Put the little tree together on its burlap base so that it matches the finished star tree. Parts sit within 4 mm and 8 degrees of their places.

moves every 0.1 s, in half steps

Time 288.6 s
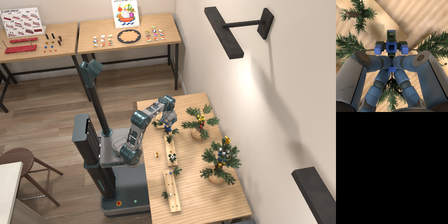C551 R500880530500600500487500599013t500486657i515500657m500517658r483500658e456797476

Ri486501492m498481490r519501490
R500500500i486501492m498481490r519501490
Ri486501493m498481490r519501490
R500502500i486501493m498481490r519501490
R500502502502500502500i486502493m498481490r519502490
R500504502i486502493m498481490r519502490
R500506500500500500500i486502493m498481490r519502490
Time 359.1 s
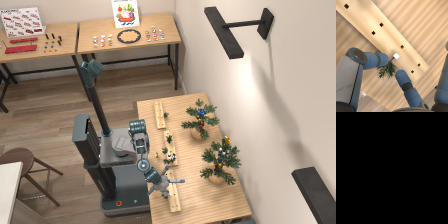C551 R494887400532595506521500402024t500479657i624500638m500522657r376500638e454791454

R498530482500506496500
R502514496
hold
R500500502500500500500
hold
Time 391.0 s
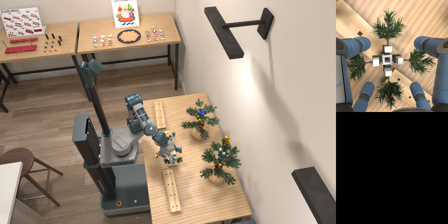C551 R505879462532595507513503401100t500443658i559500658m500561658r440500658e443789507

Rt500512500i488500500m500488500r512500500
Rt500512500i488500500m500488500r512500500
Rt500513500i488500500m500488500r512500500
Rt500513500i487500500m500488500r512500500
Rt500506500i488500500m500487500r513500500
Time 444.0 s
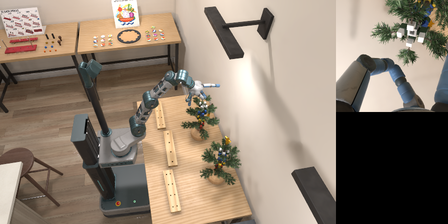C551 R559798526561578514480498598000t500492657i617500644m500506657r382500644e469795515

R500498502i493500505r507500505
Ri493500505r507500505
Ri493500505r507500505
Ri493500504r507500504
Ri493500504r507500504
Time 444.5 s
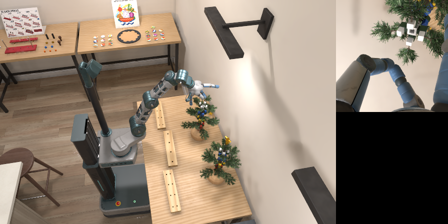C551 R560798526561578514480498598000t500492657i607500651m500506657r393500651e470795515

Ri492500504r508500504
Ri493500504r508500504
Ri494500503
hold
hold
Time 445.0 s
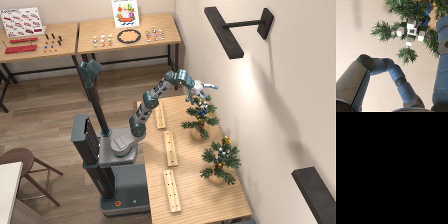C551 R560798526561578514480498598000t500492657i598500656m500506657r402500655e470795515

R492486499
R482474496t500507496i504500498m500488493r496500498
R465472489t500498499i514500492m500500497r485500492
R449476486t500491500i520500488m500510499r481500488
R432482480t500490501i518500488m500513501r481500488
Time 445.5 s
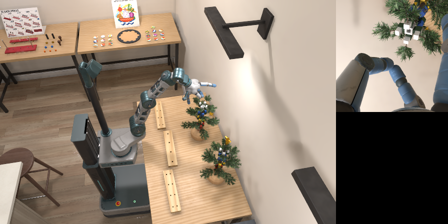C551 R553792524561578514480498598000t500489656i608500650m500508656r391500650e464793514

R422488474t500492501i513500490r486500490
R432494478i510500492m500506501r491500492
R452498484
R477502490
hold
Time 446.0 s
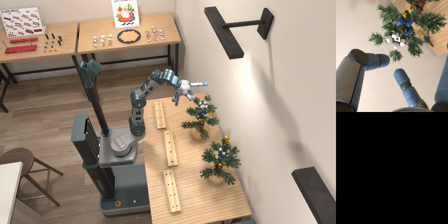C551 R538790520561578514480498598018t500481657i624500638m500518657r377500639e450789512

R500502498
hold
hold
R502502502500502500500
R509504511504506502500
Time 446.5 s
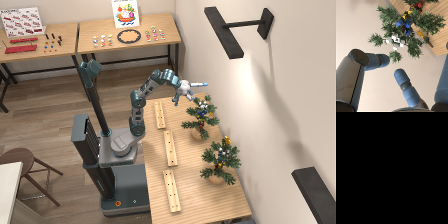C551 R538791520561578514481498598018t500481657i624500638m500518657r376500638e450789512

R518508523508510501500
R527514536512514501500e513502509
R534516551518520502500e515502509
R540520565522524502500e519504512
R541524583526526502500e519506516
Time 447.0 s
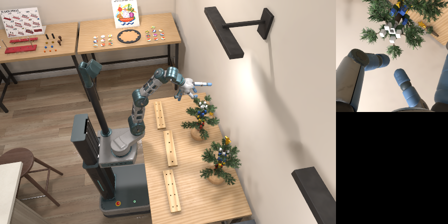C551 R546795531561578515496484599018t500481657i624500638m500518657r376500638e454790515

R540528597530528501500e522508520
R537530611534528503500e522508524
R533532626538530503500e520508526
R523532637541530505500e517510531
R510534642543526504500e513508531
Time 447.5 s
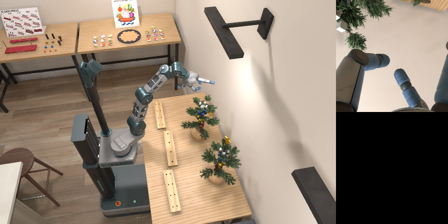C551 R554803557563575520521458589018t500481657i624500638m500518657r376500638e459792524

R500534644543524506500e508510529
R490536641543522506500e507510532
R481532636541520509500e504510530
R474530625537516509500
R471526607533514509500
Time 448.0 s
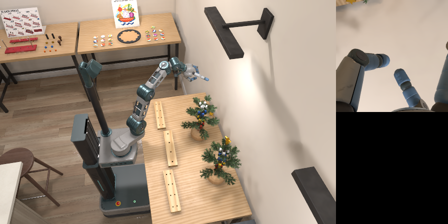C551 R552813597563569534543432559018t500481657i624500638m500519657r376500638e461796533

R471524589529510510500
R474518570523506508500
R482512546516504505500
R488506525
hold
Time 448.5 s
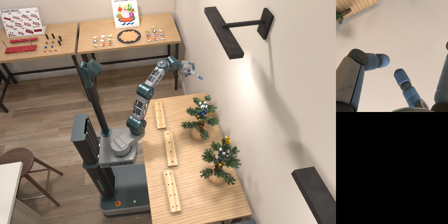C551 R546817613562567542551426543018t500481657i624500638m500519657r376500638e460797537

R500500502
hold
hold
R506516496500506504500
R511536491499510506500
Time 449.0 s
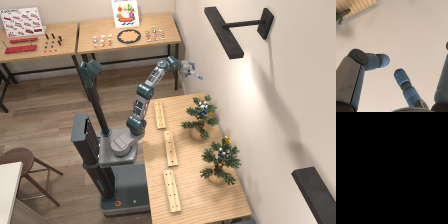C551 R546819613562567541552426542018t500481657i624500638m500519657r376500638e460797537

R523560488495516510500
R533576485493520513500
R537588483493524513500
R539592481495524510500
R538592479495520510500
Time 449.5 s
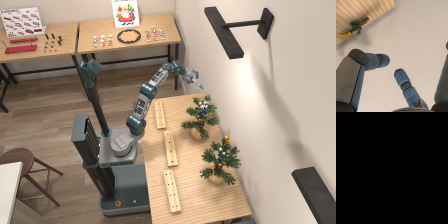C551 R554839609561575526567434535018t500481657i624500638m500519657r376500638e465803544

R542592476495518508500
R546590474495518508500
R546588472497516508500
R547584468497514506500
R551582466496512504500
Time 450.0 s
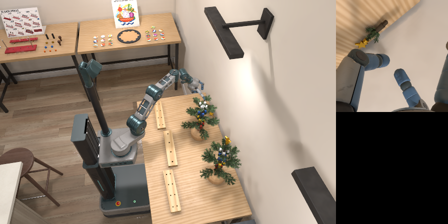C551 R566863601558581514576441526018t500481657i624500638m500519657r376500638e475812547

R551580466496510504500
R551576466498510504500
R547566466498508504500
R540556471500504504500
R528542480500502502500
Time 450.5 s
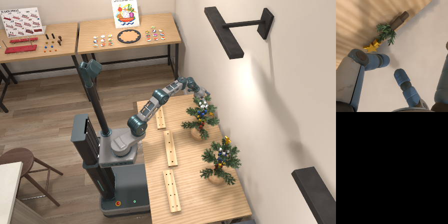C551 R579882593555583508581445521018t500481657i624500638m500519657r376500638e485823547

R521528484
R511514493500500500500
hold
hold
hold
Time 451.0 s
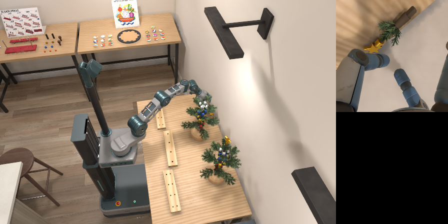C551 R582886590555583507581445521018t500481657i624500638m500519657r376500638e488826547

R502516498500498504500t500502499m500497499
R504534496503494508500t500505498i498500502m500492497r502500502
R507548493503492508500t500502499i499500500m500497499r500500499
R510554495502494506500t500504498i498500502m500493497r502500502
R510552499502496504500t500498502i501500499m500504502r499500499
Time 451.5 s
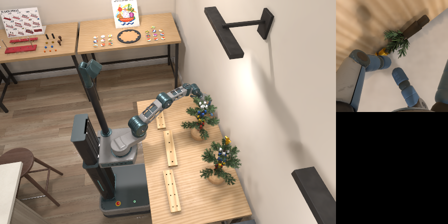C551 R583897590550586511583449524008t500485655i623500639m500513655r377500639e491829544

R508544501t500498502
R508534499
R506528499
R504518500
hold
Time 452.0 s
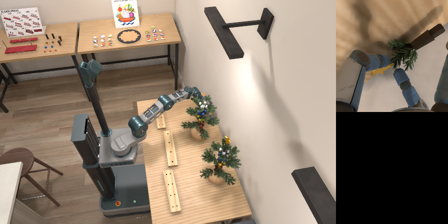C551 R585904590549586511583450524016t500483658i624500638m500517657r376500639e494834544

hold
hold
hold
R502500504
R505504508
R504508506
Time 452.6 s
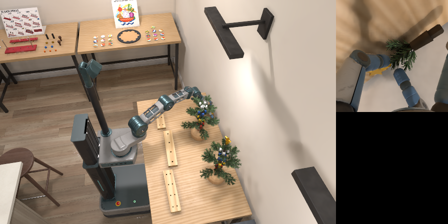C551 R585905591549586511583450524016t500483658i624500638m500517657r376500638e494836545

R506510501
R506510501500498500500
R504512502
R504510502500500500500
R504508502
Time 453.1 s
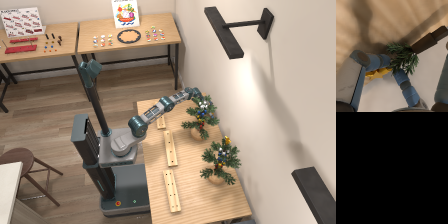C551 R587907591549586512583450524016t500483658i624500638m500517657r376500638e495840545

R504508502
R502506502
R502506502
R502504502
hold
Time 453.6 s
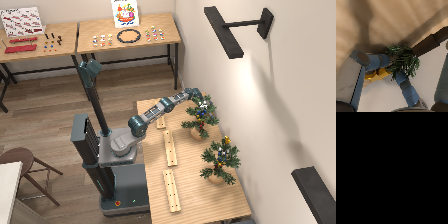C551 R587909592549586511583450524016t500483658i624500638m500517657r376500638e495844546

hold
hold
R500500502t500506500m500495500
R500500504
Rt500506500m500495500
Rt500506500m500495500
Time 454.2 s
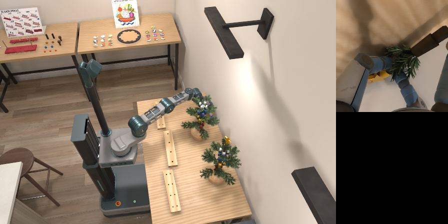C551 R587909592549586511583450524006t500488658i624500638m500513658r376500638e495845546

Rt500502499m500498499
Rt500504497i499500501m500493496r501500501
Rt500507495i495500504m500487492r504500504
R500494500t500510494i493500506m500484491r507500506
R500488500i493500506r507500506
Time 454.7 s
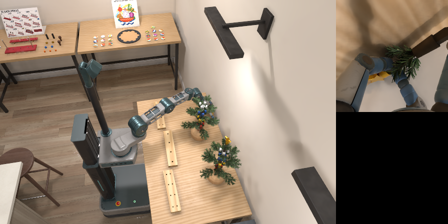C551 R588908592549586512583450524003t500490657i619500642m500512657r381500642e495845546

R498482500498500498500i493500505r507500506
R494478501494500497500i493500505r507500505
R484470505490500495500i493500505r507500505
R477464510487500493500i493500505
R467462513487500493500i493500505r506500504
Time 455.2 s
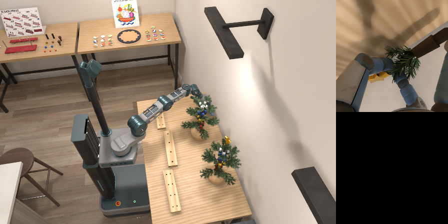C551 R584901593553585506581448528003t500490657i615500646m500512657r390500649e492842550

R461466513487500493500
R472480506
Ri493500505r503500502
R500500496498502500500t500507496m500487493
Rt500506497m500490494
